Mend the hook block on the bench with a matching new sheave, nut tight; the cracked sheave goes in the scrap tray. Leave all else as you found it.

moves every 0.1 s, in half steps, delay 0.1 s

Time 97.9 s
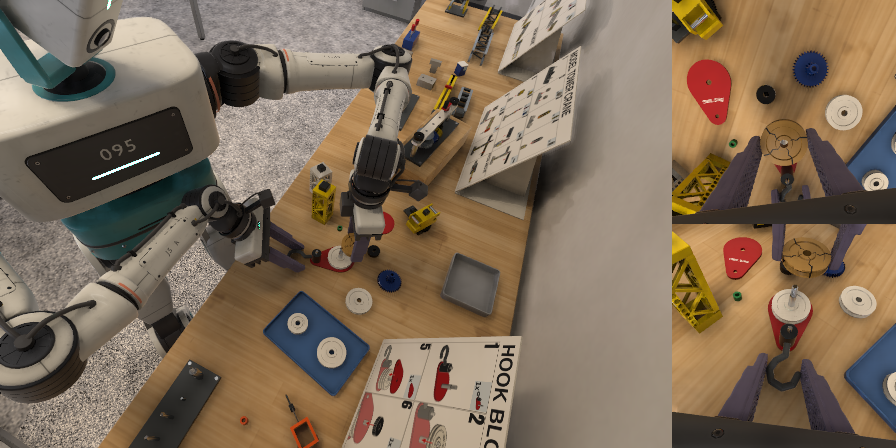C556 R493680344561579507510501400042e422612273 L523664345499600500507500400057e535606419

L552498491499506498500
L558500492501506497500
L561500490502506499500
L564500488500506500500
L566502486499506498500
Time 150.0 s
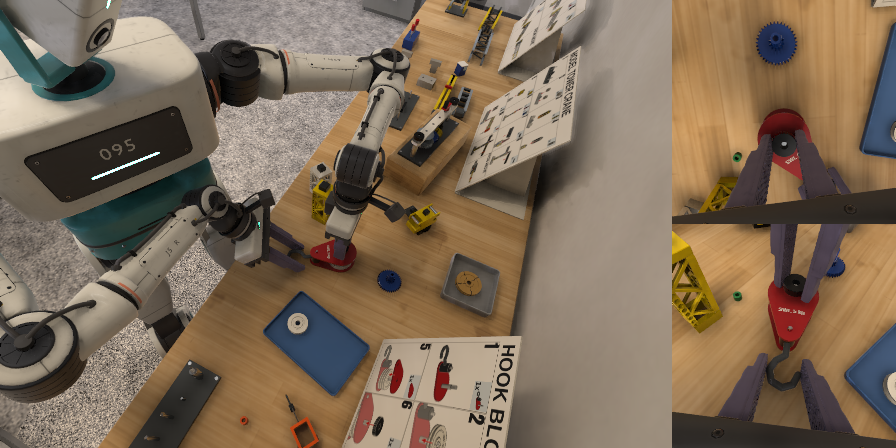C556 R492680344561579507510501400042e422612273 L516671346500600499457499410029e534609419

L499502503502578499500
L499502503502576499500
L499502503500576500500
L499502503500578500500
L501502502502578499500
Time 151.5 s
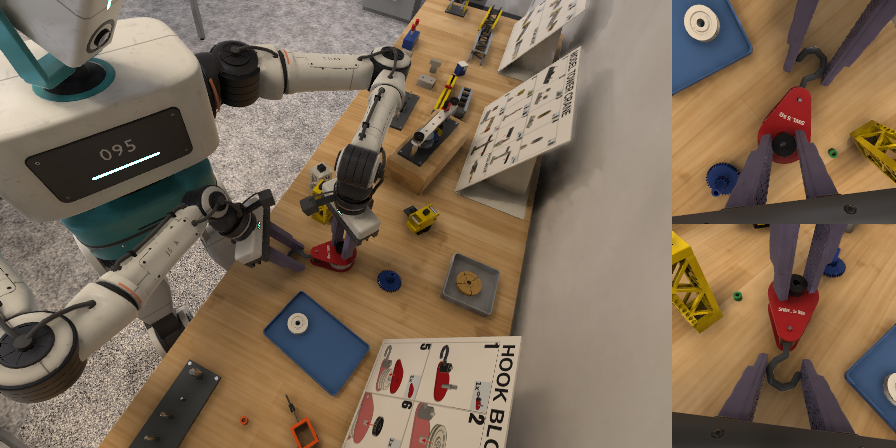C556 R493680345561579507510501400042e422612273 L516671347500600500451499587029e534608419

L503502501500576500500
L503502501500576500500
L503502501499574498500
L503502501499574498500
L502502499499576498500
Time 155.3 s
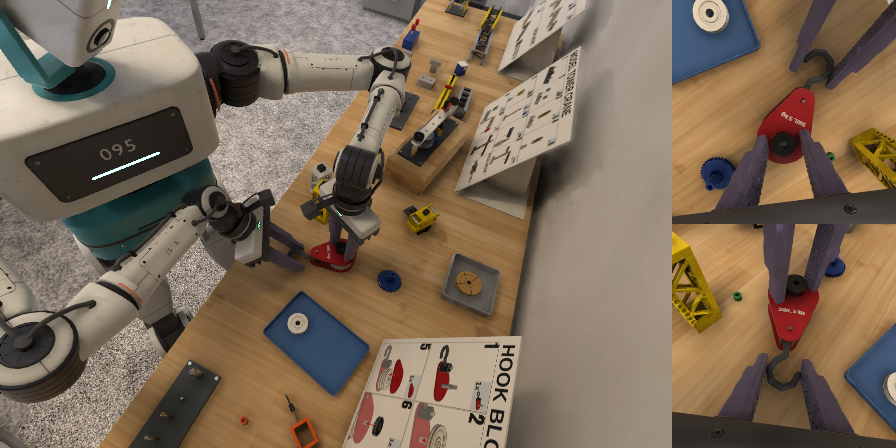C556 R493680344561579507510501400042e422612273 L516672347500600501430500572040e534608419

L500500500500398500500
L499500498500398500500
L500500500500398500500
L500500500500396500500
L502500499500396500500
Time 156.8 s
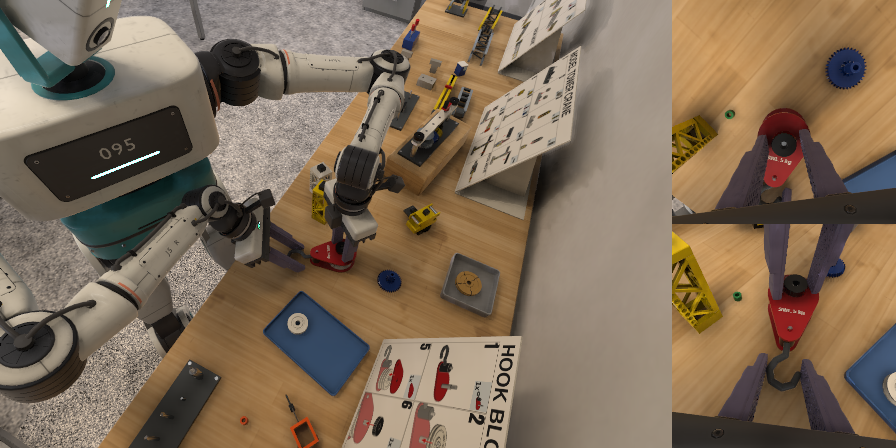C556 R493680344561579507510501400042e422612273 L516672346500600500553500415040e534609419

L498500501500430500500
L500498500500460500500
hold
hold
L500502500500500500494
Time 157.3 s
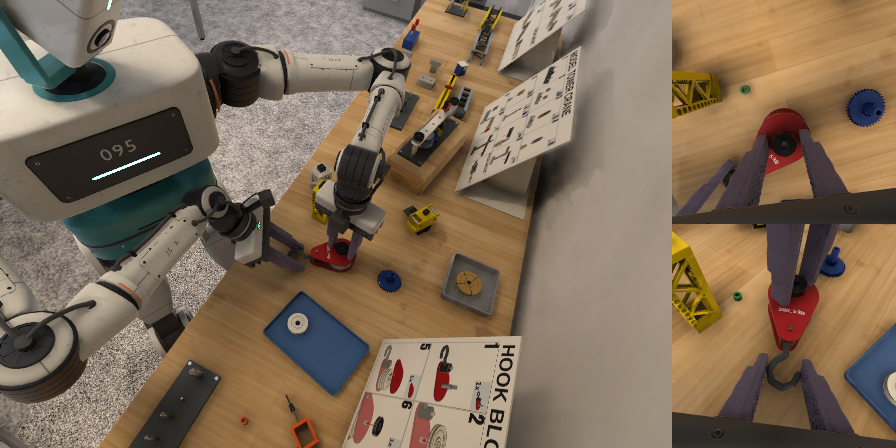C556 R493680344561579507510501400042e422612273 L516672346500600500583500445040e534608419

hold
L500500500
L500500500500500500494
hold
L500500500500500500494
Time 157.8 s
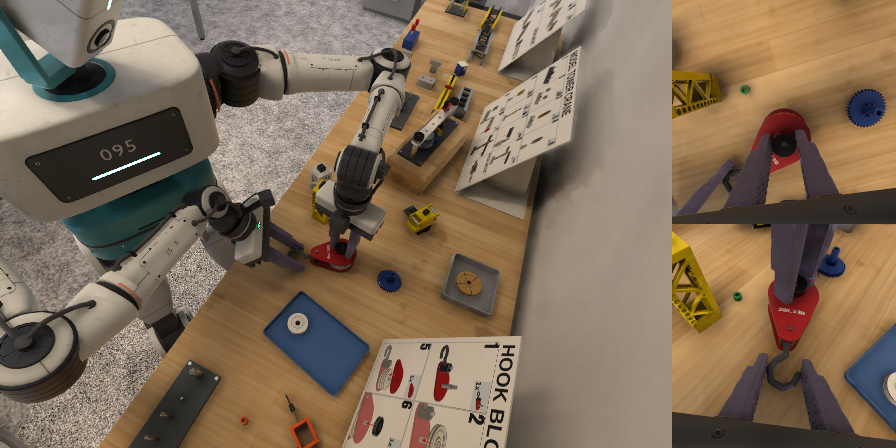C556 R493680344561579507510501400042e422612273 L516672346500600500584500445030e534608419

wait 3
L500500500500500500494
hold
hold
L499500498500528500500
L499500498500556500500
L499500498500576500500
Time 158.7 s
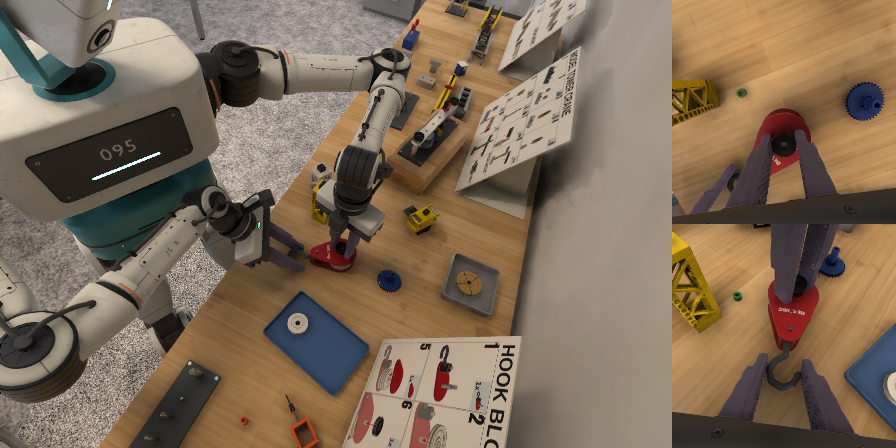C556 R492680344561579507509501400042e422612273 L516672346500600500575500434029e534608419

L500500500500590500500
L500500500500596500500
L500500500500596500500
L500500500500596500500
L498500501500596500500
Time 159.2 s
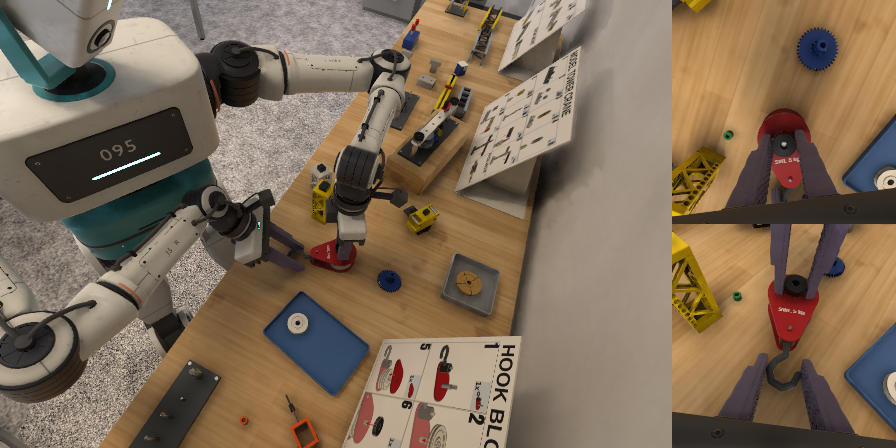C556 R492680344561579507509501400042e422612273 L516672346500600500499500400029e534609419

L498500501500596500500
L499500503500596500500e499492503
L499498503500596500500
L499498503500596500500
L500498500500596500500
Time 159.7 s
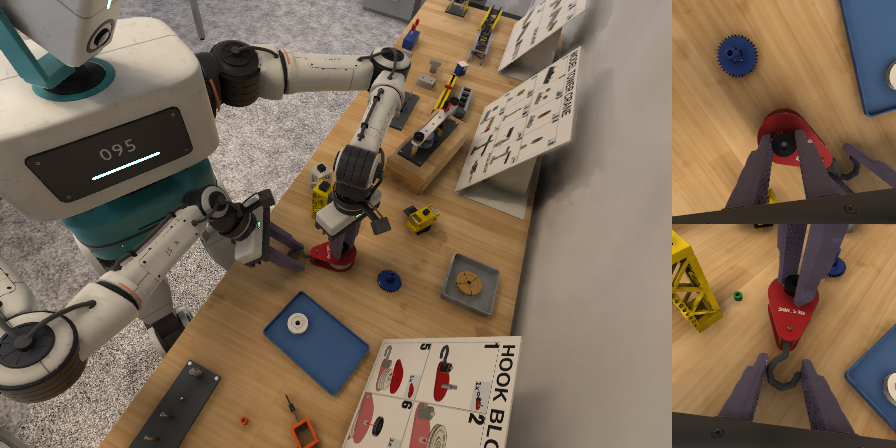C556 R492680345561579507510501401042e422612273 L516672347500600500420500440029e534608419

L500498500500596500500
L501500502500596500500
L501500502500596500500
L501500502500596500500
L501500502500596500500e500492500
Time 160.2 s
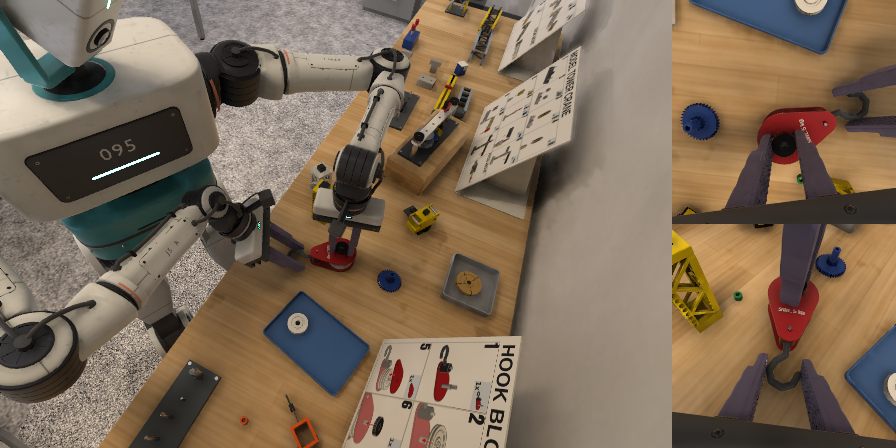C556 R492680345561579507510501401042e422612273 L516672347500600500404500527029e534609419

L500500500500596500500
L500500500502594499500
L500500500502594499500
L501500502500596500500
L501500502500596500500
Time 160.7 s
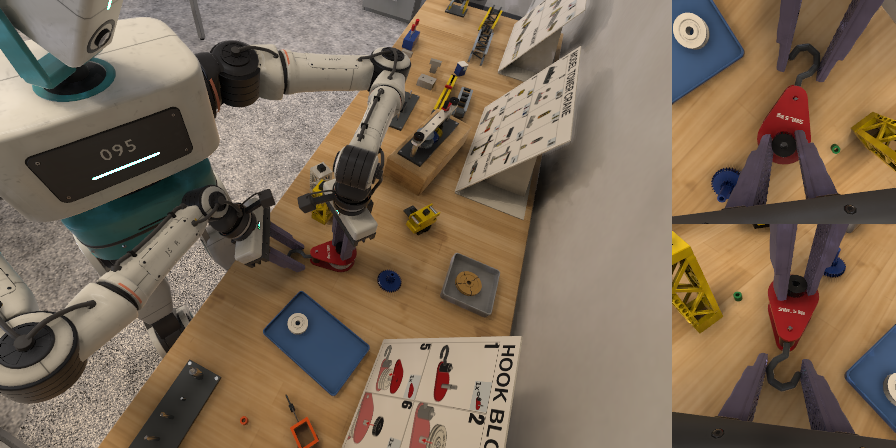C556 R493680345561579507510501400042e422612273 L516672347500600500462500592029e534608419

L501500502500596500500
L501500502500596500500
L501500502500596500500e500492500
L502500499500596500500
L502500499500596500500
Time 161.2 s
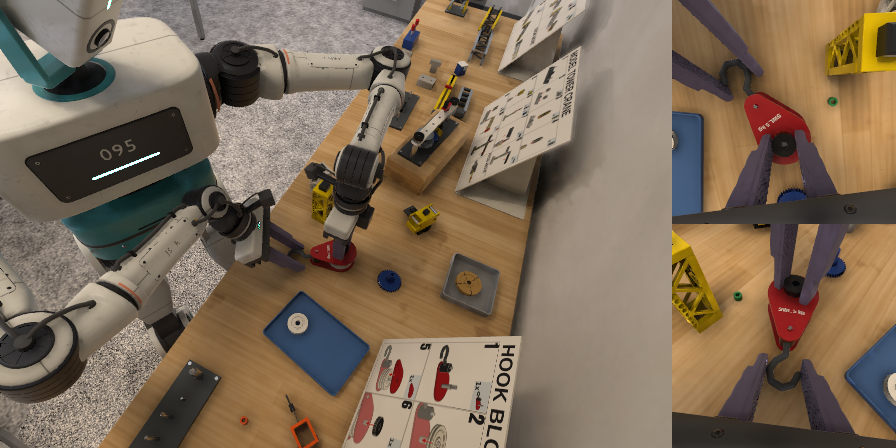C556 R493680345561579507510501401042e422612273 L516672346500600500550500587029e534608420

L502500499500596500500
L502500499500594500500
L502500499500582500500
L500500500500566500500
L500500500500538500500
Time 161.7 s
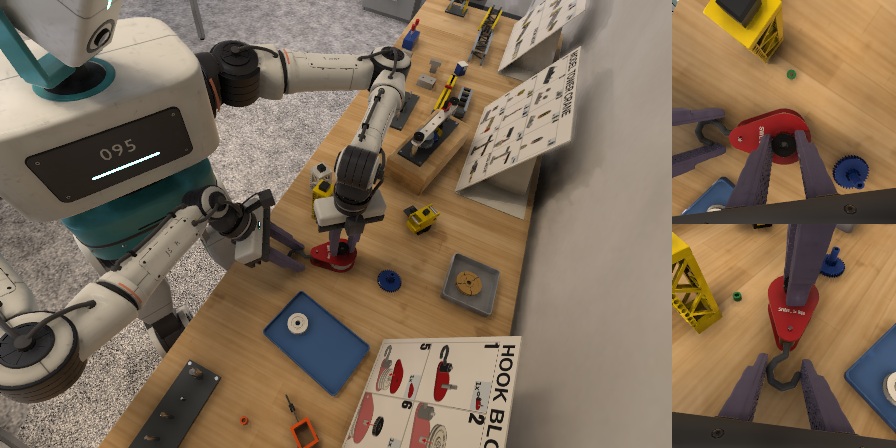C556 R493680344561579507510501400042e422612273 L516672346500600500598500521029e534608419

L500500500500514500500
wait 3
L500500500500500500515
L500500500500500500511
hold
hold
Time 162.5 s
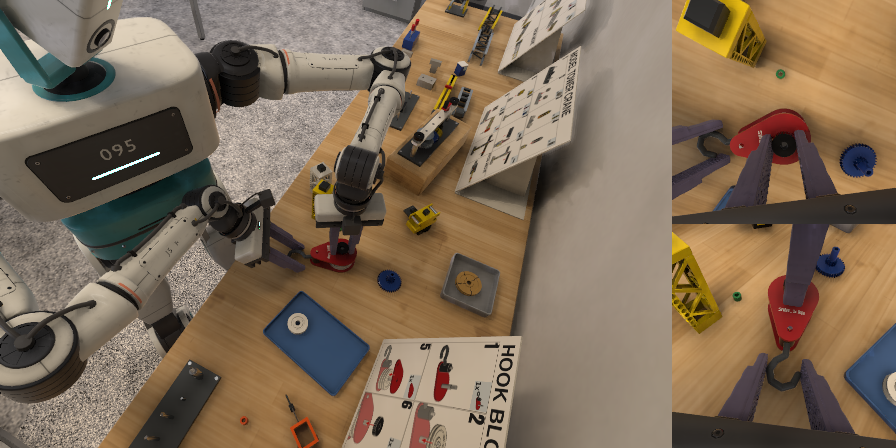C556 R493680344561579507510501400042e422612273 L516672346500600500600500509029e534608419

hold
hold
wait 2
L500500500500470500500
L500500500500438500500
L499500498500418500500
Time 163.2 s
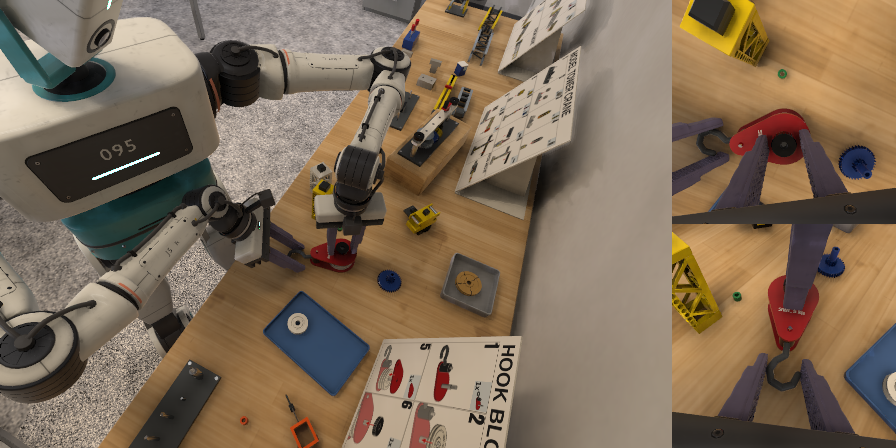C556 R493680344561579507509501400042e422612273 L516672346500600500598500518040e534608419

L499500498500406500500e501496497
L500500500500398500500
L501498502500396500500
L501500502500398500500
L500500500500398500500
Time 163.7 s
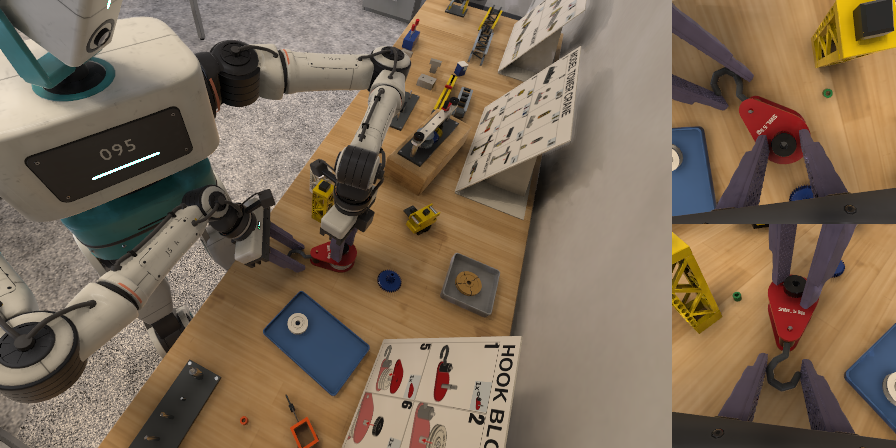C556 R493680344561579507509501400042e422612273 L516672346500600500548500588040e534608419

L500500500502398499500
L500500500502398499500
L500500500500398500500e500496500
L500500500500398500500
L500500500500396500500
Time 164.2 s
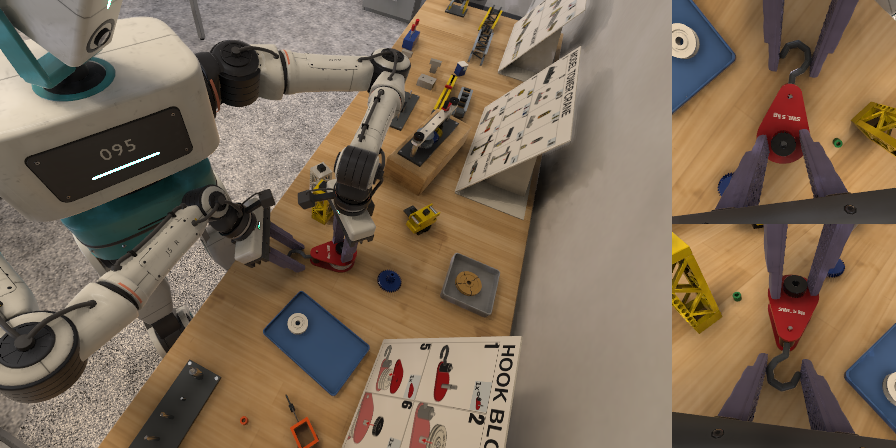C556 R493680344561579507509501400042e422612273 L516672347500600501454500589040e534608419

L502500499500396500500
L502500499500398500500
L500500500500398500500
L500500500500398500500e501494497
L500500500500398500500
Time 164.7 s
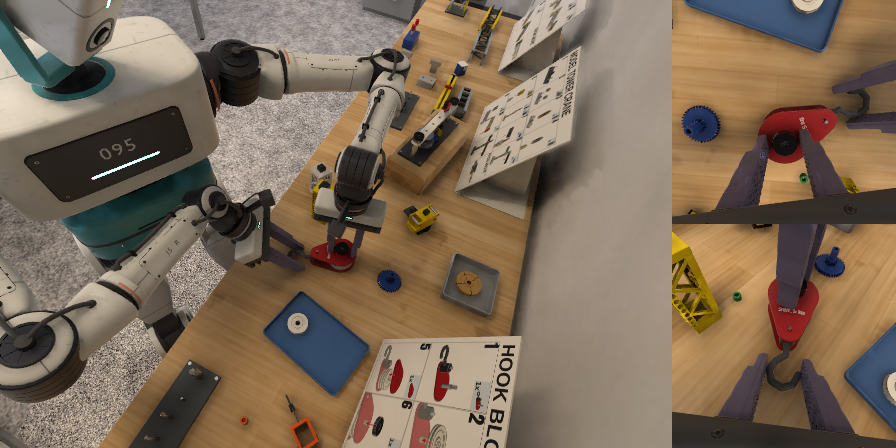C556 R493680344561579507509501400042e422612273 L516672347500600500401500512040e534609419

L500500500500398500500
L498500501500398500500
L500500500500396500500
L500500500500396500500
L500500500500398500500
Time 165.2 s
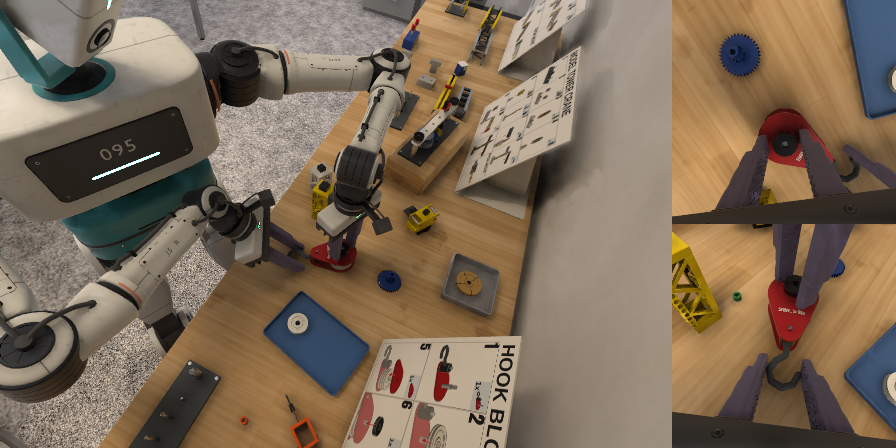C556 R493680344561579507509501400042e422612273 L516672347500600500435500424040e534609419

L500498500500398500500
L500500500500398500500e501496504
L500500500500398500500
L500500500500398500500
L497500499498400501500
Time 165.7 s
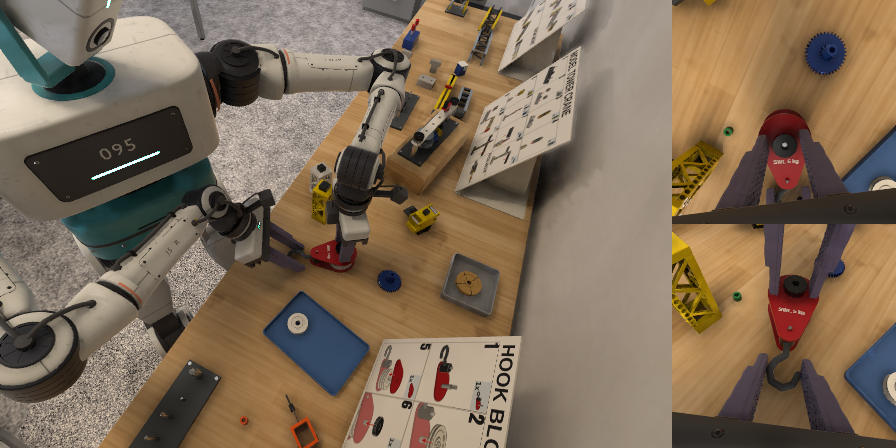C556 R493680344561579507509501400042e422612273 L516672346500600500526500403040e534609419

L498500501500412500500
L500500500500430500500
L500500500500460500500
L500500500500486500500
hold
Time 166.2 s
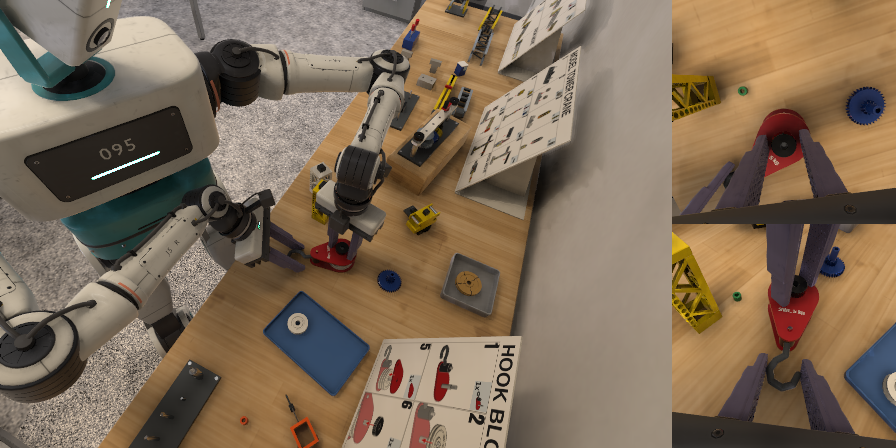C556 R493680344561579507509501400042e422612273 L516672346500600500583500444040e534609419

hold
L500500500500500500494
hold
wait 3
L500500500500500500494
hold
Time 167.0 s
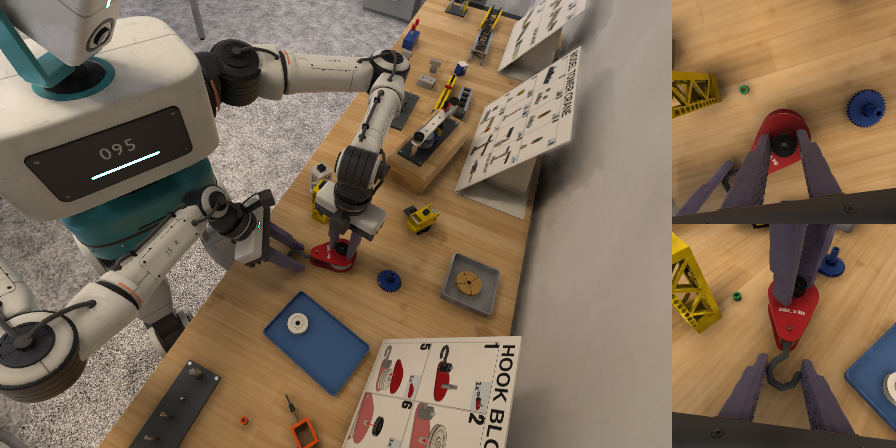C556 R493680344561579507509501400042e422612273 L516672346500600500584500445034e534609419

L500500500500500500494
hold
hold
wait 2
L500500500500528500500
L500500500500558500500
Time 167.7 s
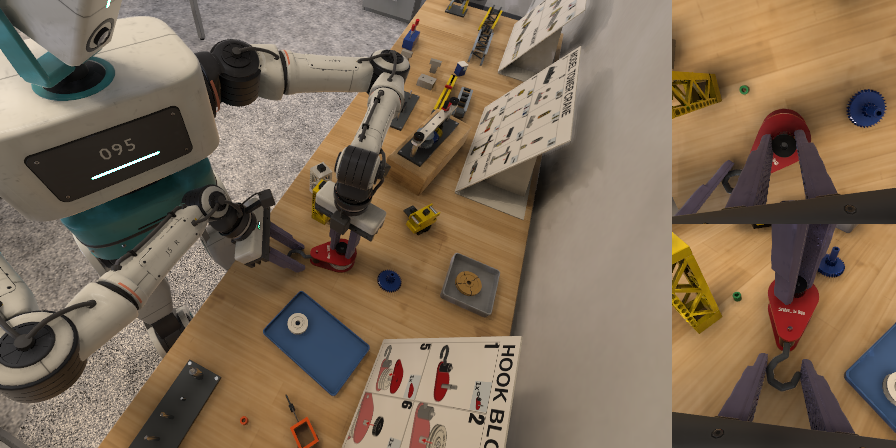C556 R493680344561579507509501400042e422612273 L516672346500600500582500443029e534609419

L500500500500576500500e501494502
L500500500500588500500
L500500500500594500500
L500500500500596500500
L498500501500596500500
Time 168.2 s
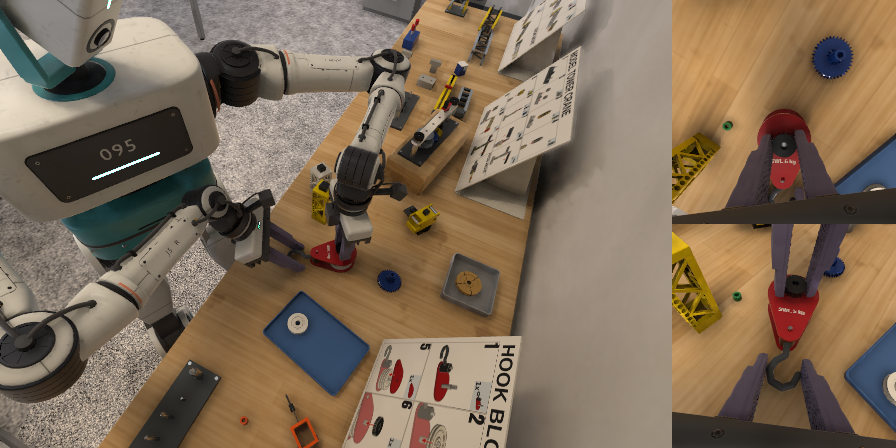C556 R493680344561579507509501400042e422612273 L516672346500600500517500401029e534609419

L498500501500596500500
L498500501500596500500
L498500501500596500500e501492504
L498500501500596500500
L498500501500596500500
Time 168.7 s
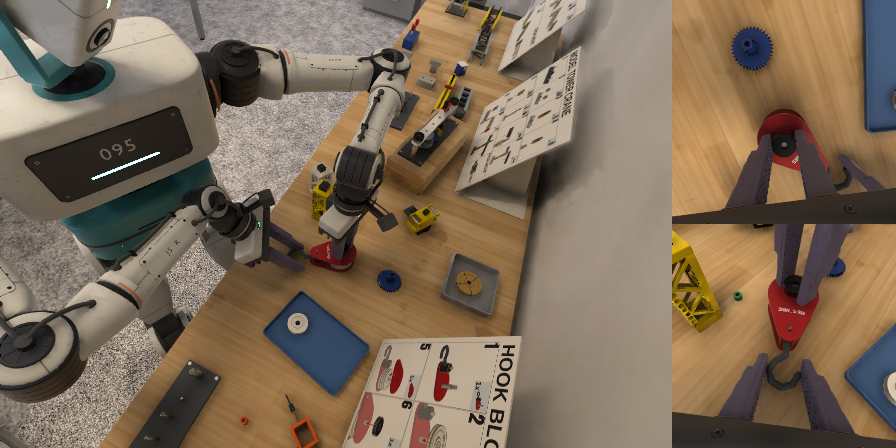C556 R492680345561579507510501400042e422612273 L516672347500600500433500426029e534609419

L498500501500596500500
L498500501500596500500
L500500500501596502500
L500500500501596502500
L500500500500596500500
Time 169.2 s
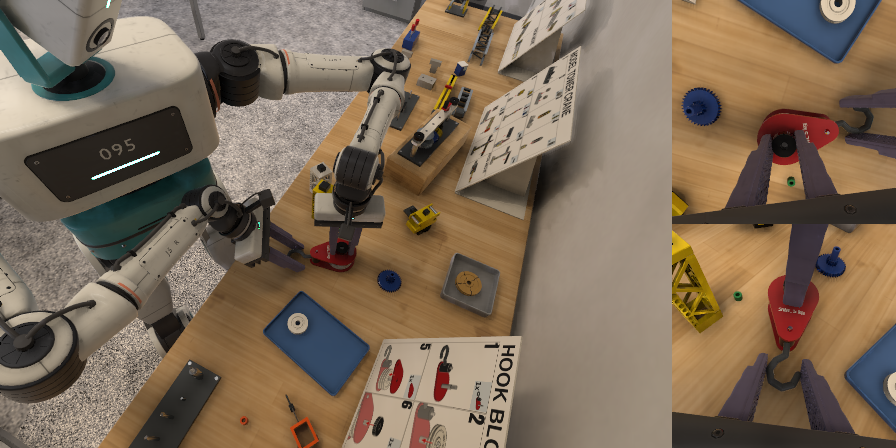C556 R492680345561579507510501400042e422612273 L516672347500600501400500508029e534609419

L501500502500596500500
L503500501500596500500e500494500
L503500501500596500500
L503500501500596500500
L503500501500596500500
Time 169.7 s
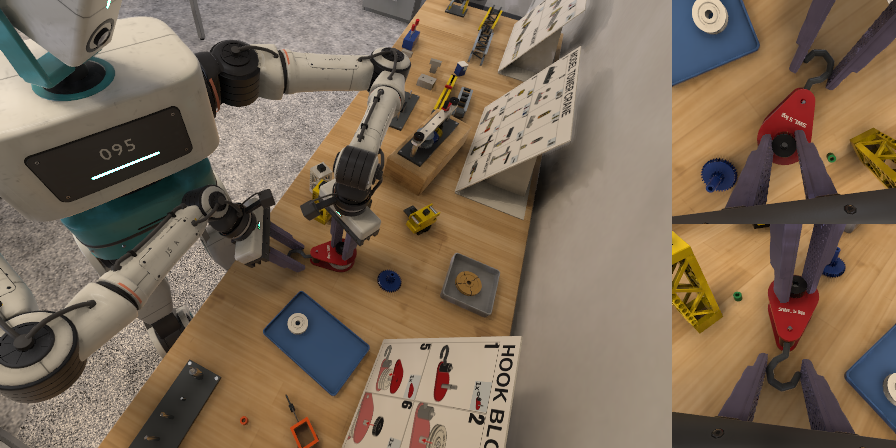C556 R493680345561579507510501400042e422612273 L516672347500600500446500584029e534608419

L503500501500596500500
L503500501500596500500
L503500501500596500500e500494500
L502500499500596500500
L502500499500596500500
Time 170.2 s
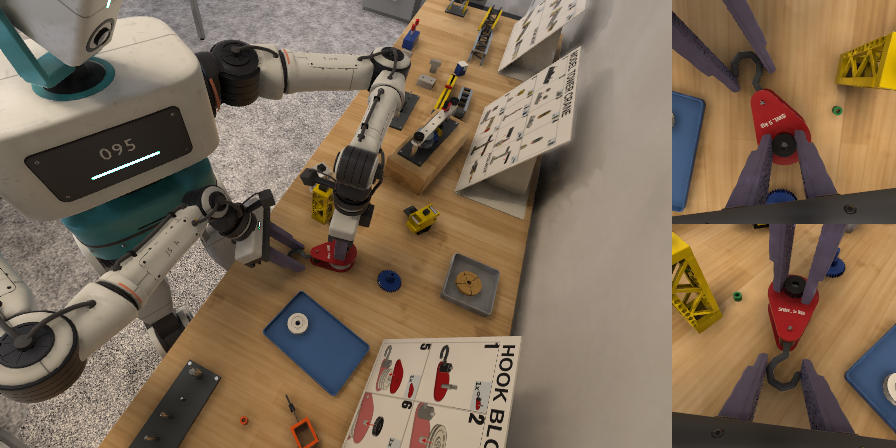C556 R493680344561579507510501400042e422612273 L516672346500600500534500594029e534608419

L502500499500596500500
L502500499500596500500
L502500499500594500500
L500500500500582500500
L500500500500566500500
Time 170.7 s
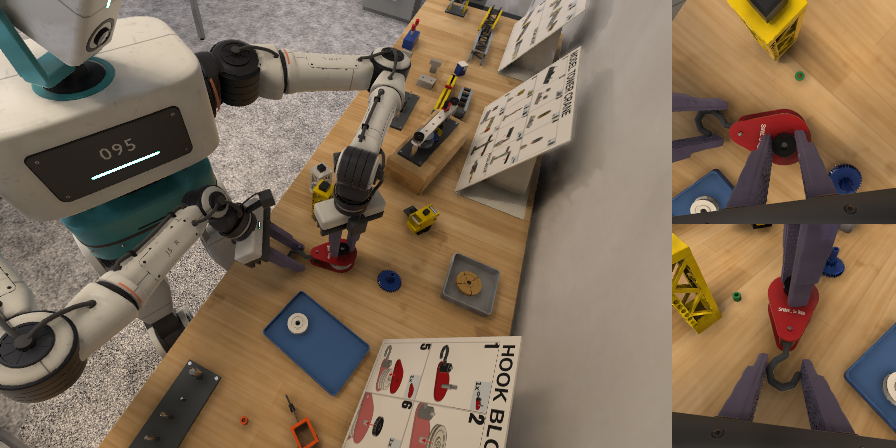C556 R493680344561579507509501400042e422612273 L516672346500600500594500533029e534608419

L500500500500538500500
hold
hold
hold
L500500500500500500515
L500500500500500500511
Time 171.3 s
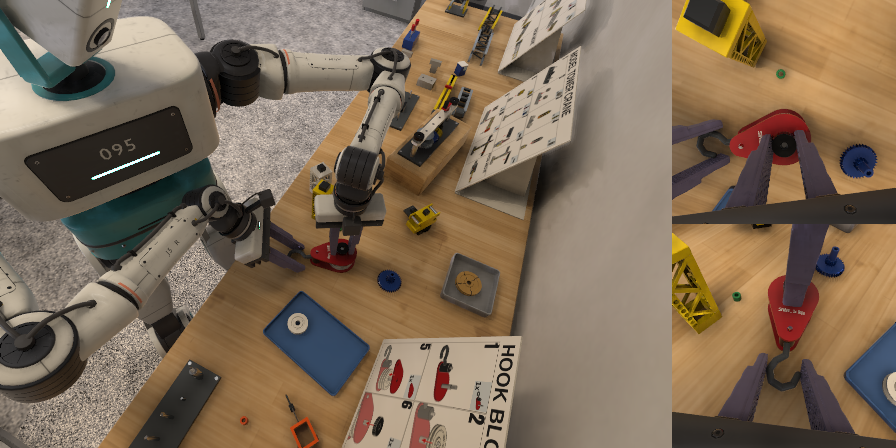C556 R493680344561579507509501400042e422612273 L516672346500600500600500510029e534608419

hold
hold
hold
hold
hold
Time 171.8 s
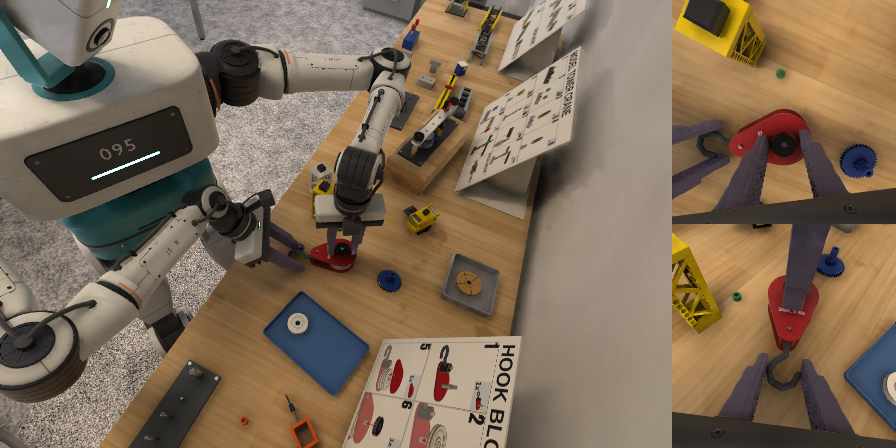C556 R493680344561579507509501400042e422612273 L516672346500600500600500510040e534608419

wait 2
L500500500500472500500e501492497
L500500500500440500500
L500500500500418500500
L498500501500404500500
L500498500500398500500
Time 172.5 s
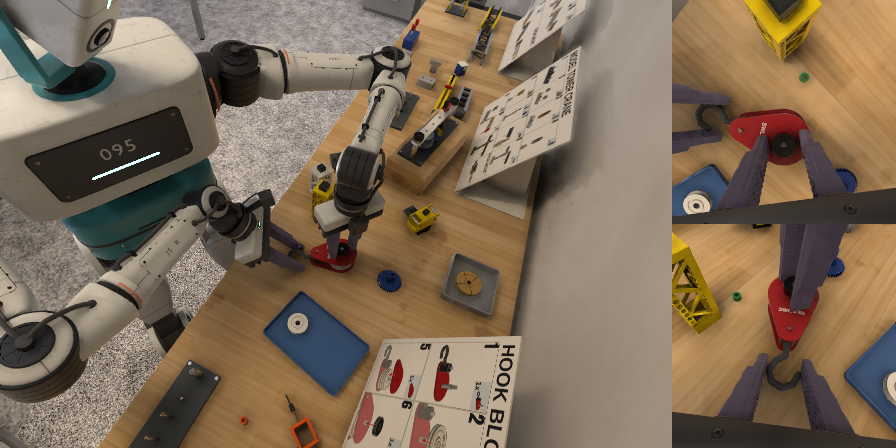C556 R493680344561579507509501400042e422612273 L516672346500600500584500555040e534607419

L500500500500398500500
L500502500500398500500
L500500500500398500500
L500500500502396499500e502498499
L500500500502396499500
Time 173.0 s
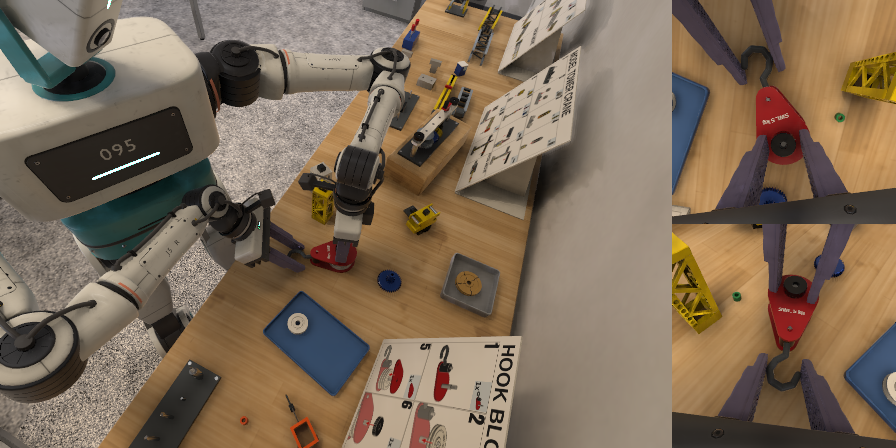C556 R493680344561579507509501400042e422612273 L516672347500600500501500600040e534608420

L500500500500398500500
L500500500500398500500
L500500500500398500500
L499500498500398500500
L500500500500398500500e501492502
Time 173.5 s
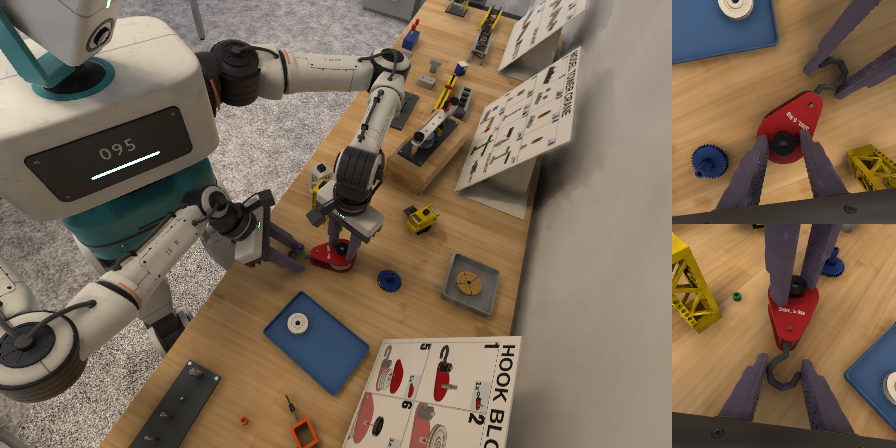C556 R493680344561579507509501400042e422612273 L516672347500600501418500557040e534609419

L500498500500398500500
L500498500500396500500
L498500501500396500500
L500500500500398500500
L500500500500398500500
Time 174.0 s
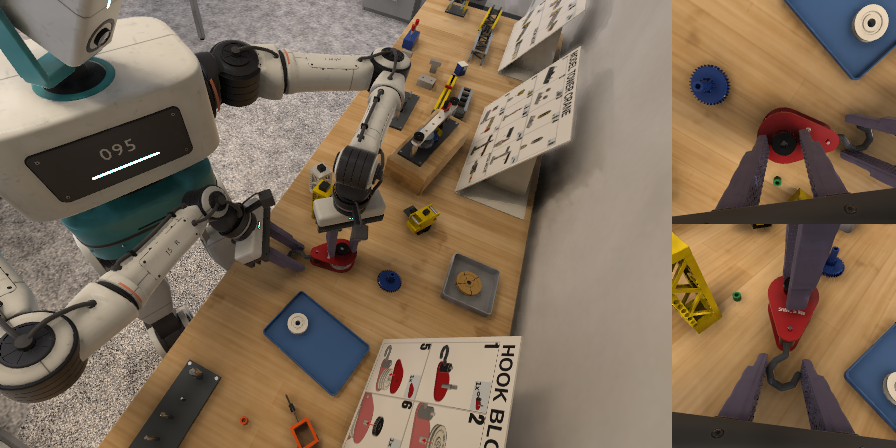C556 R493680344561579507509501400042e422612273 L516672347500600500407500463040e534608419

L500500500500398500500
L500500500500398500500
L500500500498398501500
L500500500498398501500
L500500500500398500500e501492502
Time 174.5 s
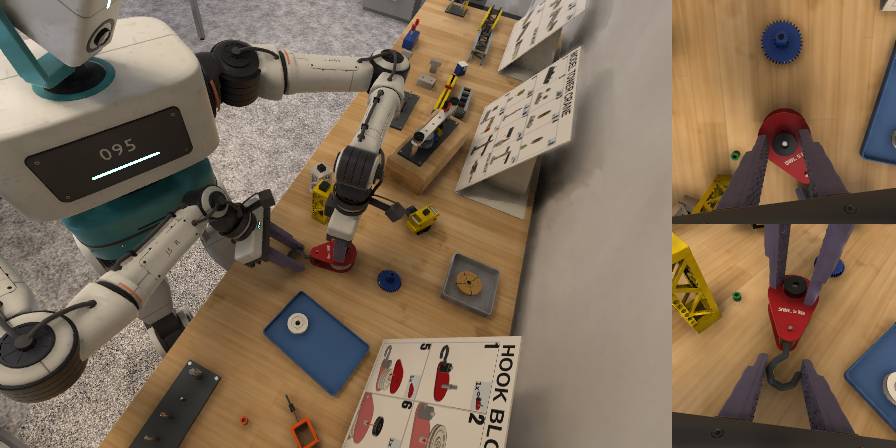C556 R493680344561579507509501400042e422612273 L516672346500600500478499403040e534609419

L500500500500396500500
L500500500500396500500
L498500501500400500500
L500500500500412500500
L500500500500430500500
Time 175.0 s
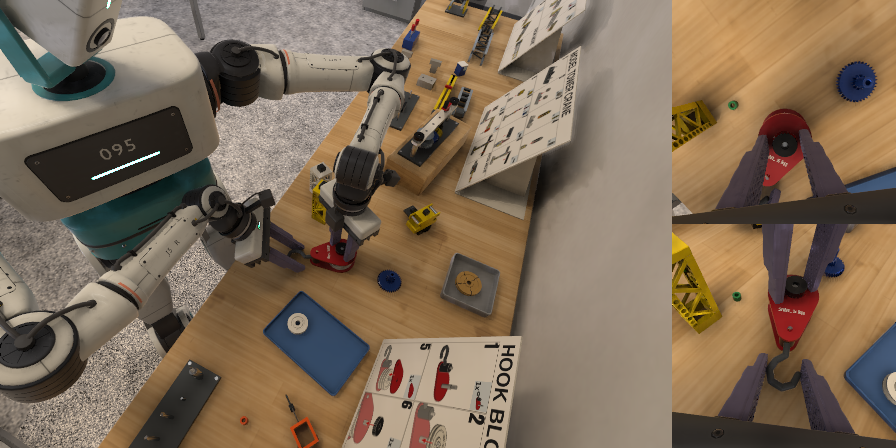C556 R493680344561579507509501400042e422612273 L516672346500600500567500426040e534609419

L499500498500460500500
hold
L500500500
hold
L500500500500500500494
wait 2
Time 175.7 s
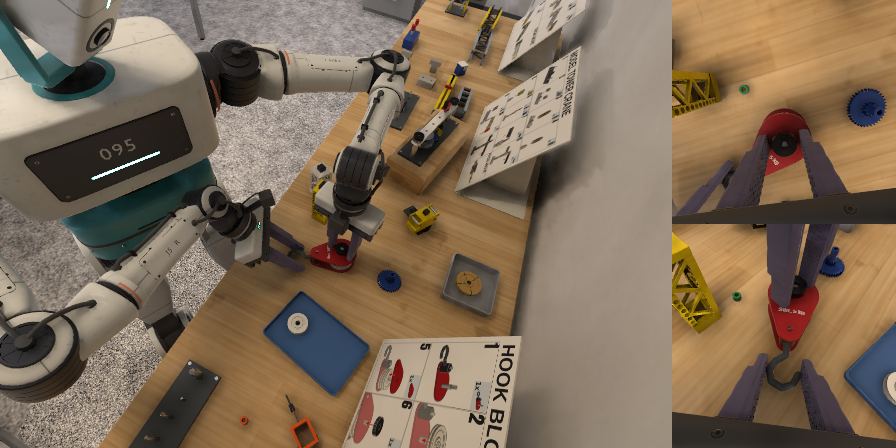C556 R493680344561579507509501400042e422612273 L516672346500600500583500445040e534609419

hold
L500500500500500500494
hold
L500500500500500500494
hold
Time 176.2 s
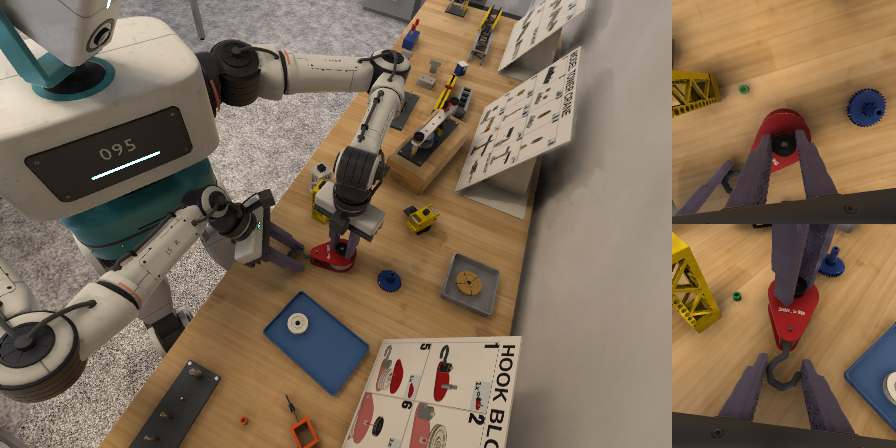C556 R493680344561579507509501400042e422612273 L516672346500600500583500445029e534609419

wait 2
L498500501500526500500
L498500501500556500500
L500500500500578500500
L500500500500590500500
L500500500500594500500
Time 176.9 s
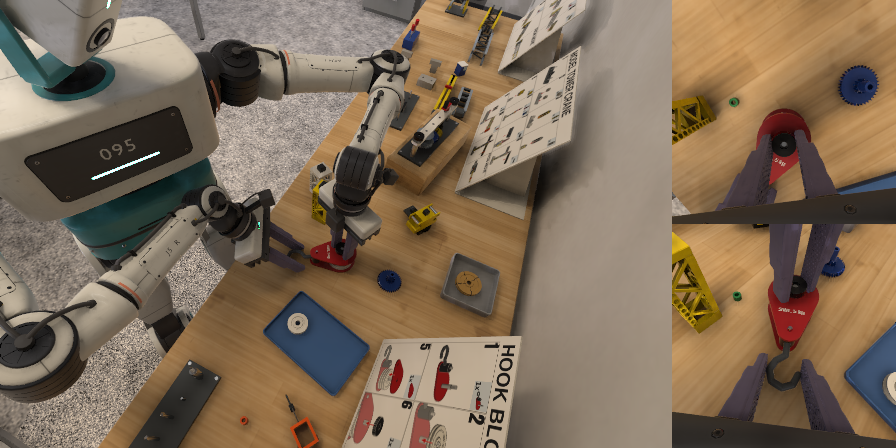C556 R492680344561579507509501400042e422612273 L516672346500600500558500419029e534609419

L500500500500596500500e501494504
L498500501500596500500
L498500501500596500500
L498500501501596502500
L498500501501596502500
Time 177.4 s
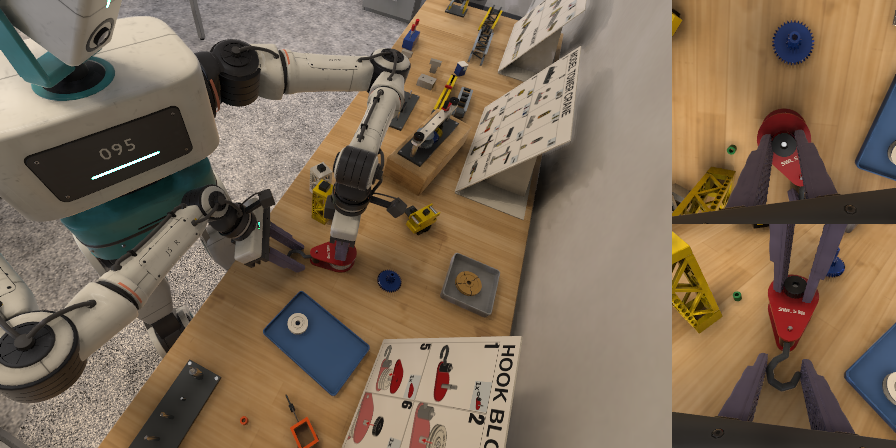C556 R492680344561579507510501400042e422612273 L516672346500600500472500404029e534609419

L498500501500596500500
L498500501500596500500
L500500500500596500500e501494497
L500500500500596500500
L500500500500596500500
